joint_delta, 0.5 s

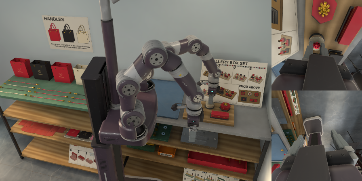R joints -15 -3 34 117 0 33 15, 329 -118 251, 0 0 -100, 0 -100 0, 94. L joints 25 55 18 76 0 31 -33, 481 382 72, 0 0 -100, -15 -99 0, 25. Torso joints 784. Base. Camera 246 -1033 1122, -15 81 -57, 99 15 -6

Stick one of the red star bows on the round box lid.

R500501500499500500500500 L502504502499500493498497 B500500500
